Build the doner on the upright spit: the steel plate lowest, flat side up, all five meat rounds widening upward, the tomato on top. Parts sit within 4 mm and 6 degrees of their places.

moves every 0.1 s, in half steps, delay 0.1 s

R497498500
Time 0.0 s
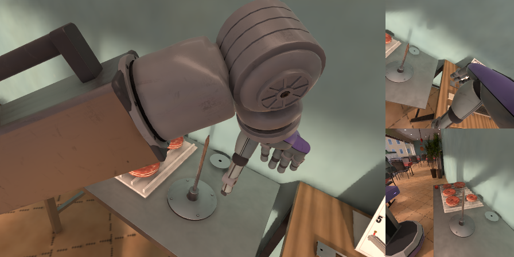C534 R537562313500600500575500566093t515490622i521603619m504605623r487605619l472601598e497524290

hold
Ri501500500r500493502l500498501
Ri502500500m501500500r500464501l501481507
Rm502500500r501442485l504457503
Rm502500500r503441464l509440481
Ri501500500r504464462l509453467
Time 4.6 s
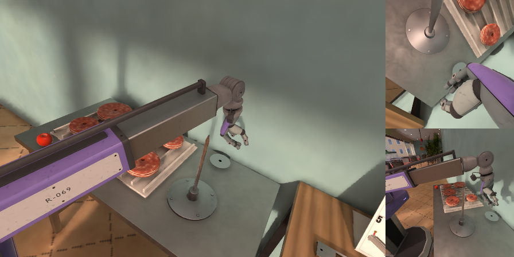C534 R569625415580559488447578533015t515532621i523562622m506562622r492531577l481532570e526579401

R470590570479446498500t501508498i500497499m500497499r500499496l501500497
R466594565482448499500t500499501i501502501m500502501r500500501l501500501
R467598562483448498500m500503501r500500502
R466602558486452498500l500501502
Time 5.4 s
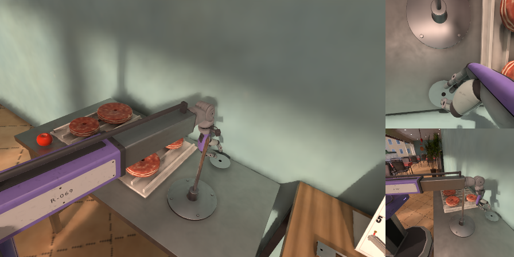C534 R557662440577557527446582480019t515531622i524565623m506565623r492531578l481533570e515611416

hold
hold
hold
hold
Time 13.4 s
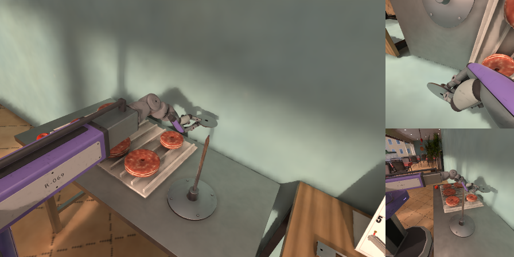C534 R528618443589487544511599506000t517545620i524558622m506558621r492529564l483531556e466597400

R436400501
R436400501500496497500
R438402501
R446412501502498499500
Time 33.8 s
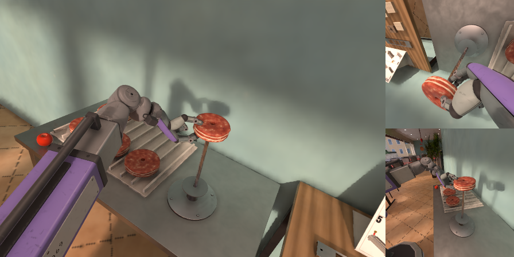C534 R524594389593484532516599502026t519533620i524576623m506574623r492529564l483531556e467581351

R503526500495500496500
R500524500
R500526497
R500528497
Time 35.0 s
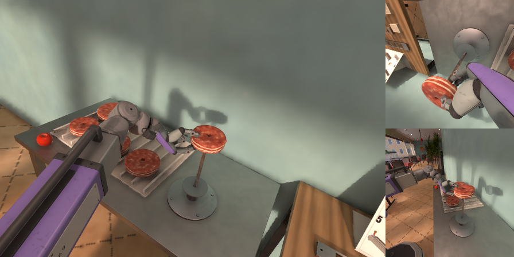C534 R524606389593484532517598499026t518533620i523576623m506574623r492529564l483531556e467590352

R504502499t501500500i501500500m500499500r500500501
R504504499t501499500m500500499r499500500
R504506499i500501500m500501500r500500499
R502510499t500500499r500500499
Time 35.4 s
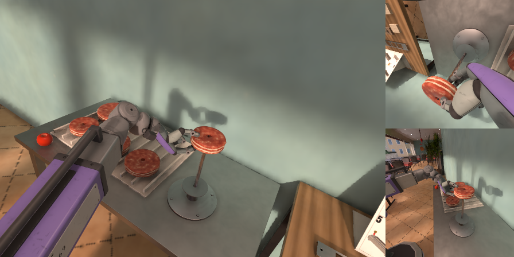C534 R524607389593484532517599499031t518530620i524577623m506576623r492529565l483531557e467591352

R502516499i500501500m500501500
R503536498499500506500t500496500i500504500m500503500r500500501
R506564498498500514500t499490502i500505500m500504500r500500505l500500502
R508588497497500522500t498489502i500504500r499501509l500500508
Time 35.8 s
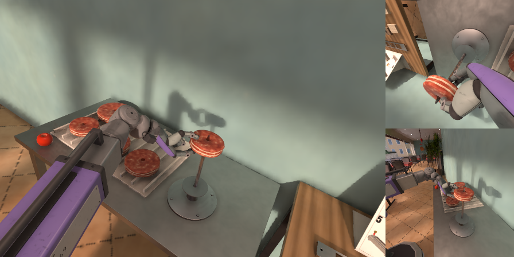C534 R525612389594486532515599499037t518528620i524581623m506580623r492529565l483531557e468595352

R510598497497500527500i500502500r499501508l500499508
R510600497496498528500t498496501r499502507l500501509
R512600499496500528500m500498499r500501503
R510598500496500528500m500497499r500501503l499502504
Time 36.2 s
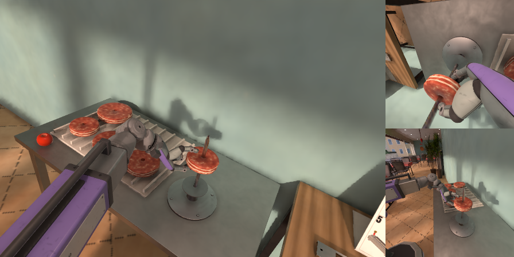C534 R526631389594502533499600496051t516519622i524585623m506584623r491531576l483531566e473604353

R509594498497500527500i500499500
R506582498498500521500i500498500m500497500l500501502
R500566497m500497500l500500502
R497544500i500498500m500497500
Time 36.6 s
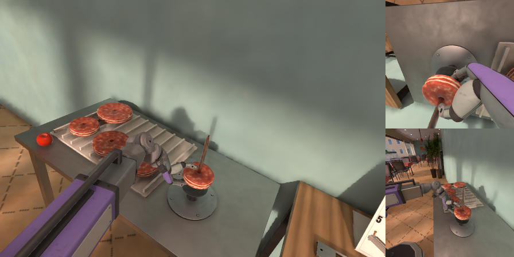C534 R528649389593516532485599495050t515518622i524584623m506582623r491531578l482532569e477613354

R499520498i500498500
R499506498m500498500
hold
Ri500499500m500501500
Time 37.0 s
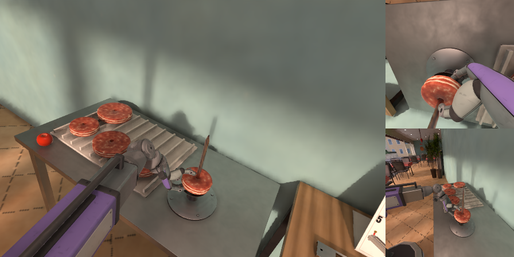C534 R527653390593517532484599495047t515518622i524582623m506578623r491531578l482532570e477615354

R500498497i500498500
Ri500498500m500502500
Ri500497500m500503500
R492500496i500498500
R481500492i500498500m501503500
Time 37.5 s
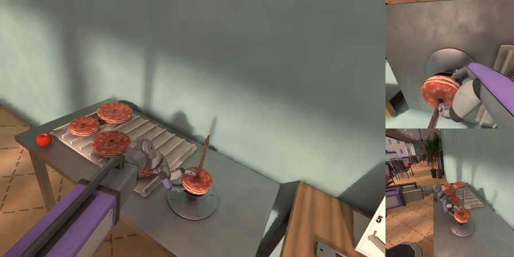C534 R527653389593517532484599495046t515518622i524580623m506579623r491531578l482532570e477615354

R476504491m501503500
R476508491i500498500m500503500
R482512493m500503500
R485514494
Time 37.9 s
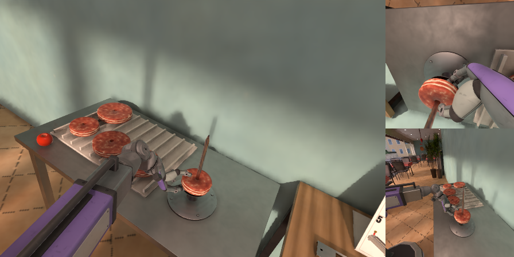C534 R523655388593517532484599495046t515518622i524579623m507579622r491531578l482532570e473616353

R482516493
R476518491m500506501
R458512484
R439500478m500501501
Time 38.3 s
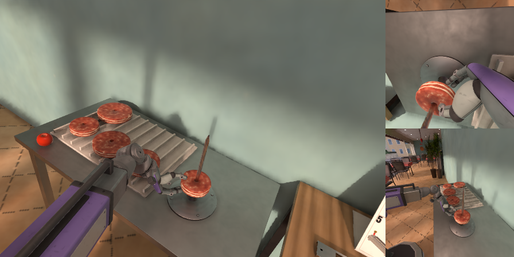C534 R518658387593517532484599495047t515518622i524578623m507583623r491531578l482532570e469619351

R416486498502494506500m500497500
R401478528504490512500i500499500m500496500
R392472553506486515500m500496500
R387472559508486517500m500497500
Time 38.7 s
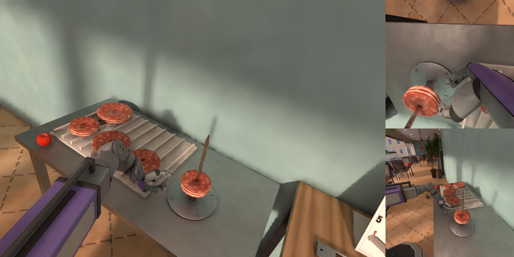C534 R501655390590521537479598496045t515518622i524578623m507579623r491531578l482532570e457615351

R387474562509486518500
R392478563509486518500
R395484566508484517500
R395488566509484516500
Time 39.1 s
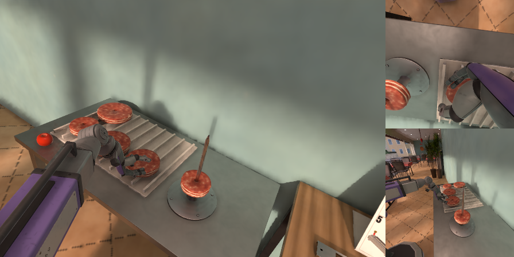C534 R480651402584529546469595498044t515518622i524578623m507578623r491531578l482532570e445609357

R392490566509484516500
R390486567509484518500
R389488565508484517500
R389494565508484517500
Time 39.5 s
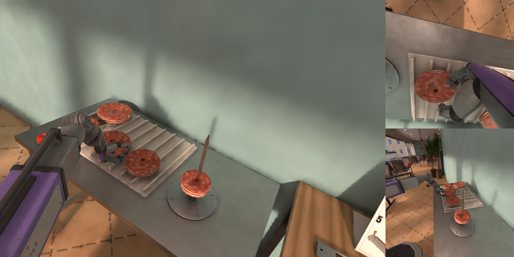C534 R459650414576534555459591499044t515518622i524577623m507578623r491531578l482532570e433606365

R390500570508486517500
R392502576509486518500
R392502576509484518500
R394504572509484516500
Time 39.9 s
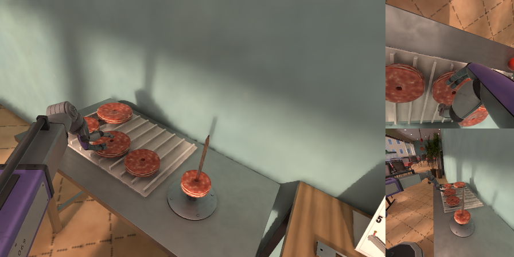C534 R438651428567539563450587499044t515518622i524577623m507578623r491531578l482532570e421606374

R395504566509484516500
R393506567508486517500
R393506567509484518500
R394508569509484518500
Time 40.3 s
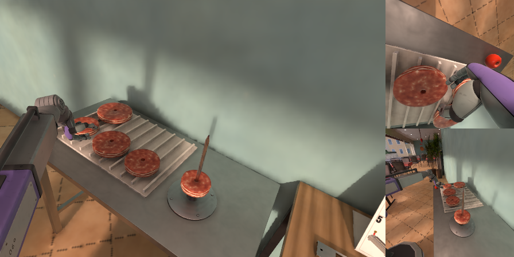C534 R418652440557542570442581499044t515518622i524577623m507578623r491531578l482532570e410606383

R401508564509486516500
R407508559508486514500
R437506539506490511500
R467502519
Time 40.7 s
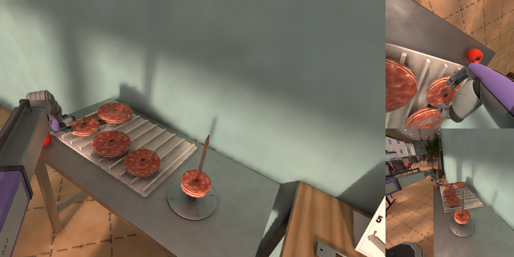C534 R401654451548543576435576497044t515518622i524577623m507578623r491531578l482532570e400608392

hold
hold
hold
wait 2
R503498500
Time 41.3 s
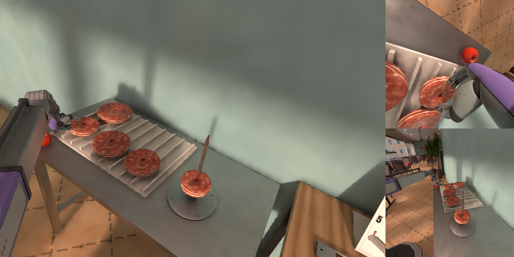C534 R400654452547544577434575497044t515518622i524577623m507578623r491531578l482532570e400609392

hold
hold
hold
Rt499496500i497503500m497505500
Rm497513500
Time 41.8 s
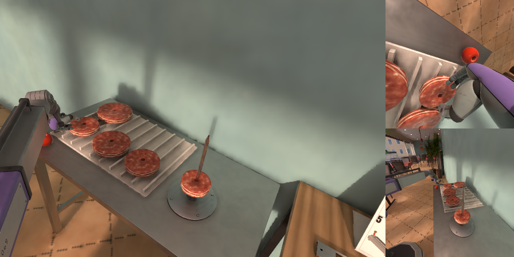C534 R400654452547544577434575497044t515518622i524578623m507578623r491531578l482532570e400609392

Ri498502500m498513500
Rt500498500
hold
hold
hold
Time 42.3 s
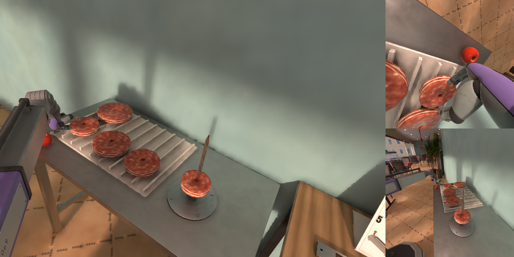C534 R400654452547544577434575497057t514514622i521580623m504591623r491531578l482532570e400609392

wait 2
R499528498
R497556500
R499578498
R502574499502500499500
R508556507510500493500
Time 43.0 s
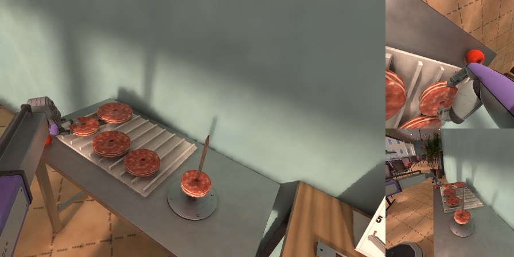C534 R399663452547544577434575497057t514514622i521580623m504591623r491531578l482532570e400616392

R513536518520500487500
R520516530528500484500
R525504537530500483500
R520502527520500487500i500502500m501503500
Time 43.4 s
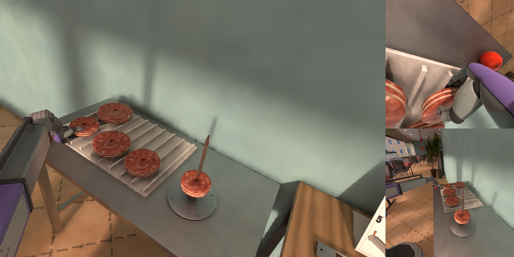C534 R402670456550530581440580507055t514514622i521579623m504590623r491531578l482532570e399628392

Ri500503500m501505499
Ri500501500m503506499
R504502502
Ri500499500m504506499
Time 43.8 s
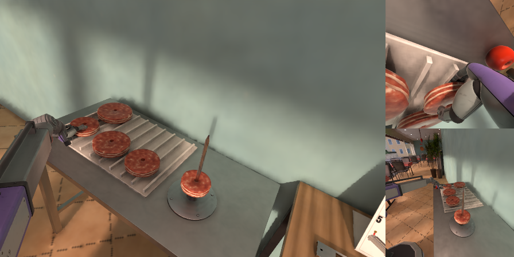C534 R404670459550523583443581512057t514514622i521581623m503591623r491531578l482532570e400630392

R501498502497498490500t501502500i503498500m503496500
R500492503492496479500t501503500i503501500
R496486505489492468500i502502500m502495500
R496482505487490465500t500501500m502499500
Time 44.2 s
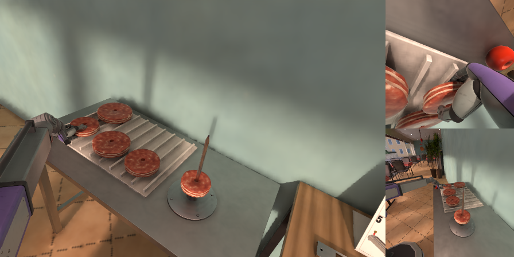C534 R403669459550523583448585508054t515516622i524581623m505588623r491531578l482532570e397628394

R496482505487488465500m501500500
R494482505487488465500
R494484505488488467500t500501500
R492486503488488467500
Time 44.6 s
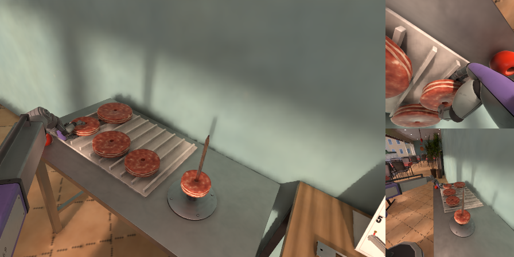C534 R402666461548519586468595497055t515516622i524584623m506588623r491531578l482532570e392626397

R494486505486488468500
R491486504488488467500
R491488504491490474500
hold
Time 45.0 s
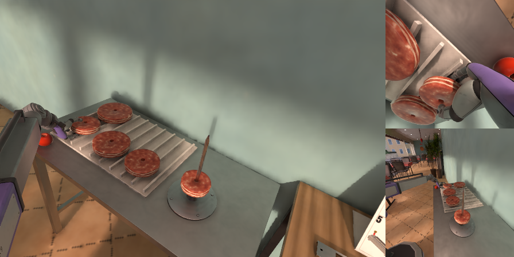C534 R400664462545516588489599488054t515517622i524585623m506588623r491531578l482532570e386625399

Rt500499499i499497500m500498499
R502496499499500498500t501512497i499490500m500491499r500499497l501500498
Rt502526492i499482499m500484497r500499496l502499496
Rt503534488i498478498m500481496r500499496
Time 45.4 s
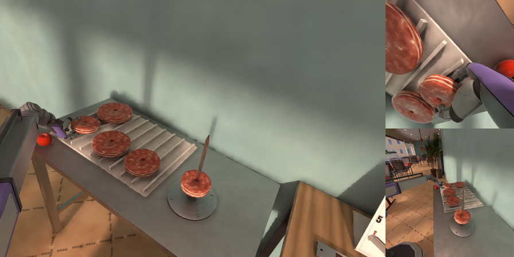C534 R400664462544515588493599486043t516524620i524581623m506582622r491531577l482532569e385625400

Rt502523491r500499496l502499496
Rt502521491i498480496m499486496r500499496l501499496
Rt503523490i498476495m499482495r500499496l501499496
Rt503524489i498475495m499481495r500499496l501500496
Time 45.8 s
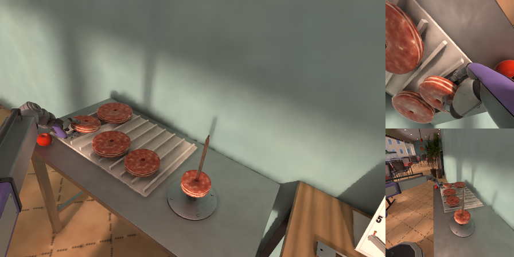C534 R400664462544516588493599486026t516534618i523576623m506576621r492529572l483530563e385625400

Rt503526488m500482495r500499496l501500497
Rt503527486r500499496l501500497
Rr500499496l500500498
hold
R502496499504500499500i499477495r500500497l500501499
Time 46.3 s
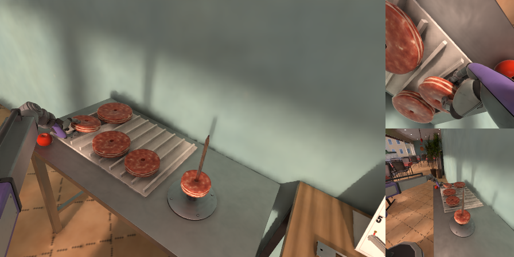C534 R400664462544515588493599486026t516533619i523575623m506574622r492528567l483530558e385625400

R502494499517500492500
R500486497526502488500
R499476498531502485500t504528485r500501498
R498458497528504484500
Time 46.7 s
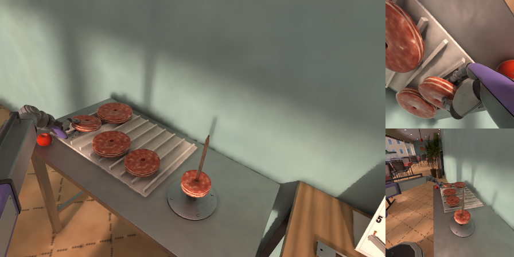C534 R400663462545507589497600494026t516533620i524574623m507574622r492528565l483531557e385628397

R498434497519508488500
R500412497511510494500
R502402499504512499500
R502414499503512498500
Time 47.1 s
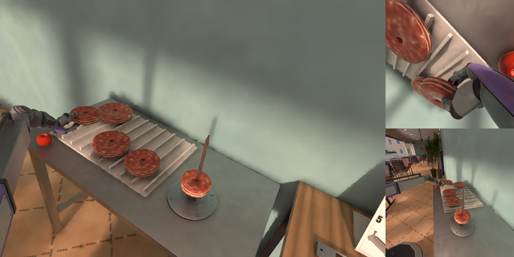C534 R400650462549492587504600507026t516533620i524574623m507574622r492529565l483531557e381621395

R502446499
hold
hold
Rt505529484i497478495r500500498
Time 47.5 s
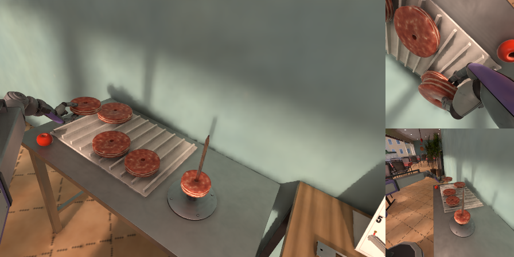C534 R400641462553491584505600507026t516533620i524574623m507574622r492529565l483531557e379616396

R503496498
R530486480503504500500
R566472458503510500500
R594460442503516498500
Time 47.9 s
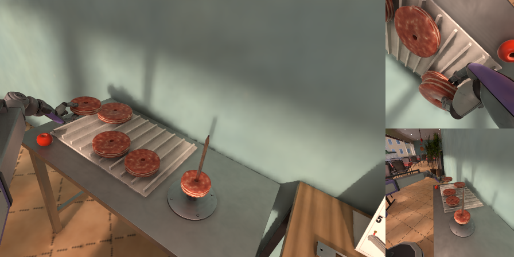C534 R401641461553491584505600507026t516533620i524574623m507574622r492529564l483531557e380616395

R601454438503518498500
R599452439503518498500
R602446439502518499500
R600446440502518499500
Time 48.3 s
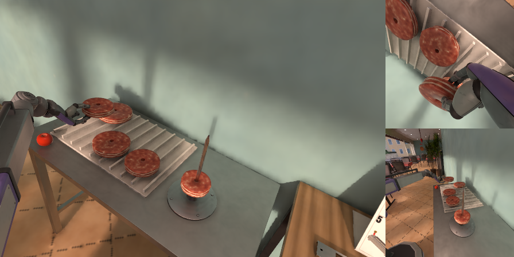C534 R422633449563490577506600508026t517533620i524574623m507574622r492529564l483531557e396608385

R599446442502520499500
R597450440503520498500
R597446440502518496500
R596448438502518496500
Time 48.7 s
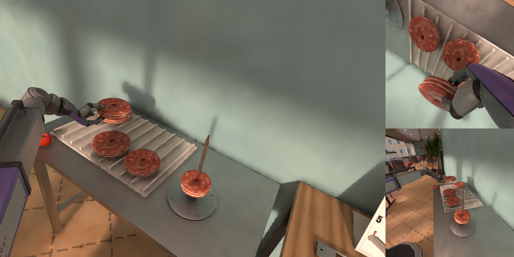C534 R440623438571490570507599507026t517533620i524574623m507574622r492529564l483531557e409600378

R596446438502518499500
R595448440502520499500
R596446441503520498500
R597448440502520496500
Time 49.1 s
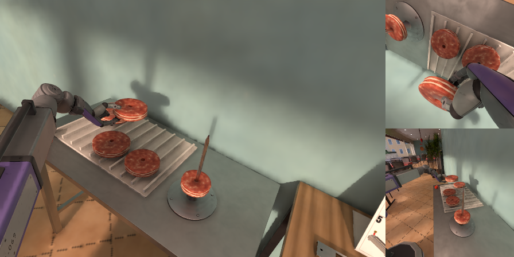C534 R458614427578489561509599506026t517533620i524574623m507574622r492529564l483531557e421593371

R598450437503518498500
R599452436502518499500
R601452438503520498500
R602452439502520496500
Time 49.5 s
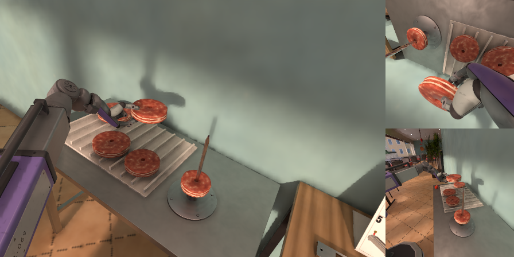C534 R477605415585489552510599506026t517533620i524574623m507574622r492529564l483531557e435586365

R603454438502520496500
R603458438500520497500
R603464438502522499500
R605470440503522498500
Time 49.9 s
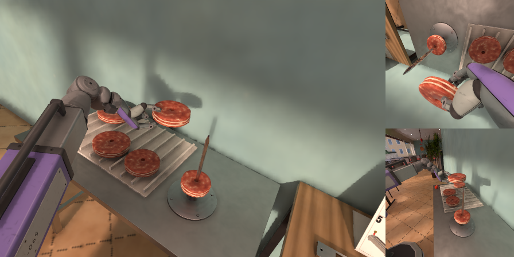C534 R497598404590487541512599505026t517533620i524574623m507574622r492529564l483531557e448581360

R606476441502522496500t504530483m499484495
R601486445502522496500
R592492449500522497500
R563498463502516499500
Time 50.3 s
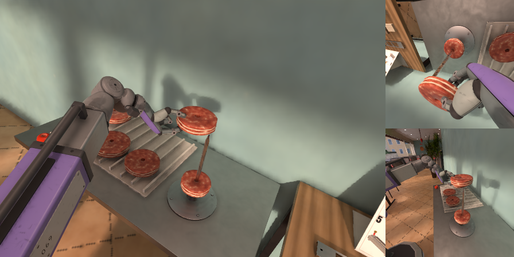C534 R516594393595486528513599504026t517533620i524574623m506574622r492529564l483531557e462579357

R531498482
hold
R499496498
R499496498500500497500
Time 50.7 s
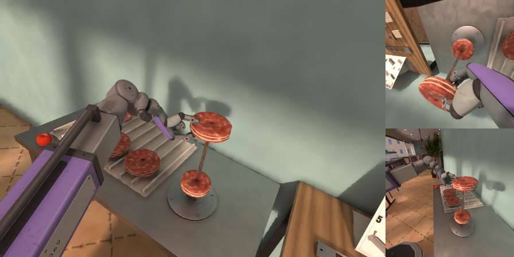C534 R522594390596486523513599504026t517533620i524574623m506574622r492529564l483531557e465579357

R500496497
hold
R502500496
R507508492497500500500
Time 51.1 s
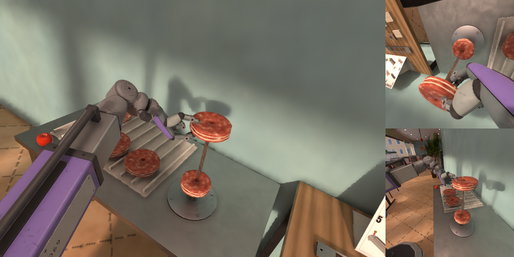C534 R522594390596486523514599503026t517533620i524574623m506574622r492529564l483531557e465579357

R510516490
R508522491
R504524495
R500528497
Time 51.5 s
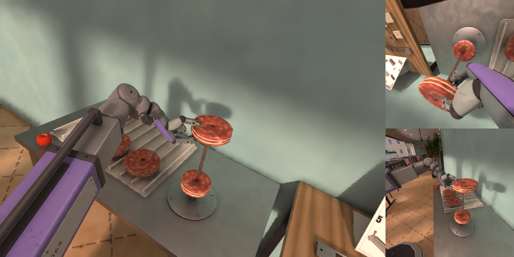C534 R523598389596486523513599502026t517533620i524574623m506574622r492529564l483531557e466583356

R498528497
R498530497
R500528497
R503516498500500500500
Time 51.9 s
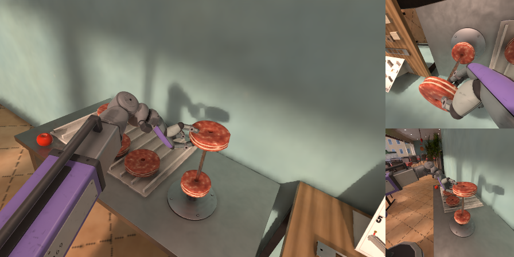C534 R523604389596486523514599502026t517533620i524574623m506574622r492529564l483531557e466588355

hold
hold
R503500498t503527486i498481496m500487496
R503504498500500500500t501512495i499492499m500494499r500500499
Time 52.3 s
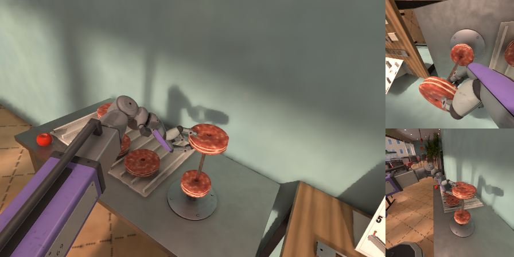C534 R523606389596487523513599502026t517533620i524574623m506574622r492529564l483531557e466588355

R504508499t500499500i500501500m499500500r500500501
R504510499m500501500r499500500
R504514499r500500499
R503522498501500502500t500500499i500500499m501500500r500500499
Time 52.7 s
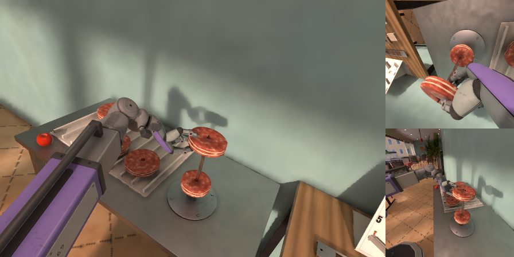C534 R523608389596487523513599502031t516530620i524577623m506577622r492529565l483531557e466590355

R506550498498500511500t500499500i500501500m500501500
R510580497497500522500t500493501i500504500m500505500r500500502l500500502
R512600496494500529500t499489501m500506500r499501506l500500506
R512604496494500532500t499490502i500502500m500505501l500499507
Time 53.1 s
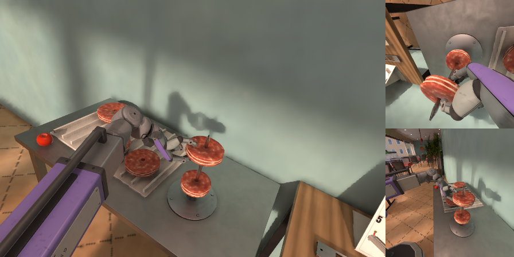C534 R524621389597498523502600500043t516524620i524582623m506583622r492529567l483531559e469597356

R509602498494500532500l500501508
R506596501494500529500i500497500r500501503l500501505
R503580500497500520500i500496500m500499500r500501503
R501560502i500496500m500497500r500501503l500501502
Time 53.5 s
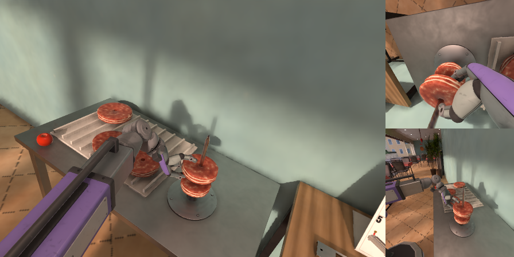C534 R525641389596515523485599496050t515518622i524583623m506585623r492530574l482531566e475605358

R500534500i500496500m500496500r499501503l500501502
R499514498500500503500i500496500m500496500r499501503l500501502
Rr500500502l500501502
Ri500499500l500501502
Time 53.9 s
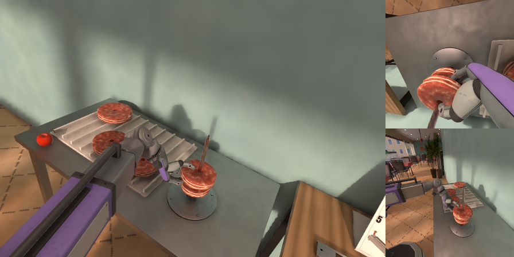C534 R525645389596517523483598496045t515519622i524579623m506578623r491531577l482532568e475608358

Ri500501500m500503500l500500502
R495498496l500500502
R486500495m500504500
R477502492
R475506493i500499500m500504500
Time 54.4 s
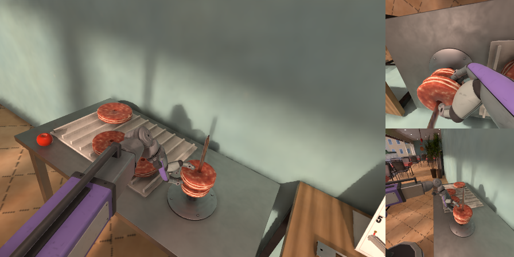C534 R524645389596518523483598496045t515519622i524580623m506578623r492531578l482532570e474608358

R480508493m500503500
R484512492
R484516492
R478518491m500505500
